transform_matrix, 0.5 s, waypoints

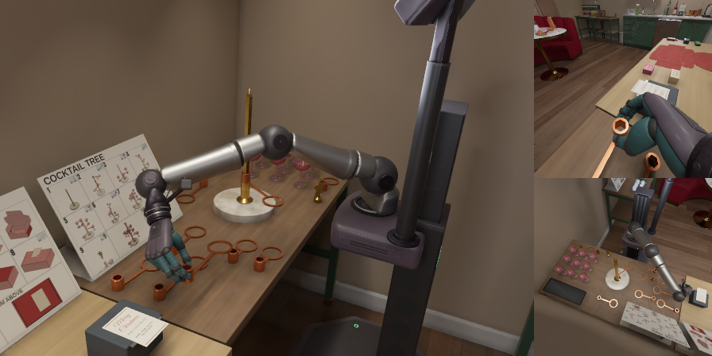R 381 552 109, -56 -14 -82, -24 97 0, 23, tips 14 25 124, 24 64 125, 7 64 125, -10 42 56, -22 41 51. Base. Camera -151 1326 775, 37 -84 -41, -90 -42 6
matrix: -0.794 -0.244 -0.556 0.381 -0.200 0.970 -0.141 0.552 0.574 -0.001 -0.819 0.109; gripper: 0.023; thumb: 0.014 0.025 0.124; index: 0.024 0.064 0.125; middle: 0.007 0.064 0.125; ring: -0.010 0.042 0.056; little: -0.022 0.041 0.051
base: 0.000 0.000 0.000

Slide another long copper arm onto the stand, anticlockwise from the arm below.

matrix: -0.794 -0.244 -0.556 0.382 -0.197 0.970 -0.143 0.552 0.575 -0.004 -0.818 0.158; gripper: 0.008; thumb: 0.019 0.056 0.112; index: 0.022 0.051 0.121; middle: 0.006 0.048 0.118; ring: -0.011 0.042 0.056; little: -0.021 0.041 0.052
